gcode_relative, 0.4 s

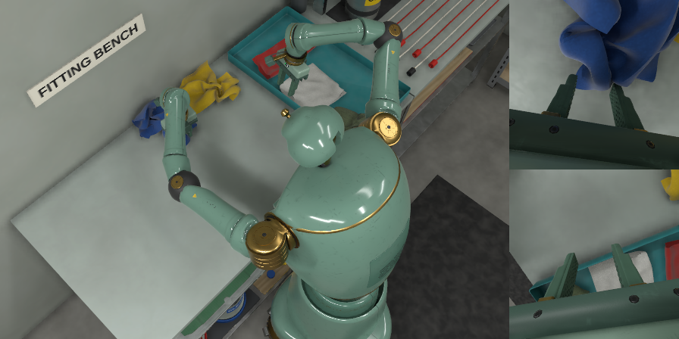R 505 -223 961, 3 17 -98, 98 -20 0, 46. L 700 76 792, 0 0 -100, -16 -99 0, 45. Base. Camera -156 644 2330, 33 -36 -87, -73 -68 1

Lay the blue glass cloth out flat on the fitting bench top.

T2 G91 G1 X0.4 Y0.2 Z-8.1
